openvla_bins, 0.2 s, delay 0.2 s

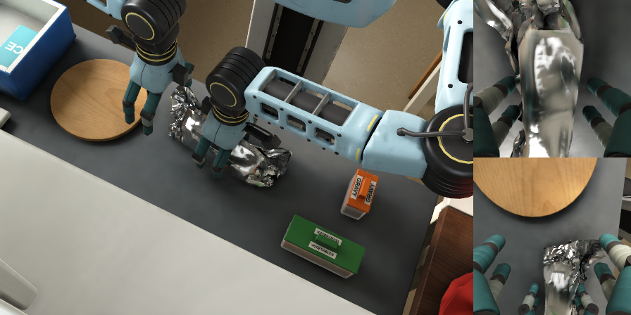R -132 -101 874, -11 43 90, 53 -74 42, 100, tips 19 -58 131, 19 58 131, -19 58 131, -19 -58 131. L -24 -15 910, -11 43 89, -53 74 -42, 73, tips 18 45 131, 19 -44 131, -19 -46 131, -19 44 131. Base. Camera 834, 11 -43 -90

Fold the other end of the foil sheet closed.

128 128 128 128 128 128 227 128 128 128 128 128 128 128 128 128 128 128 128 128 128 128 128 128 128 109 128 127 128 128 127 128 128 133 128 128 129 128 128 128 128
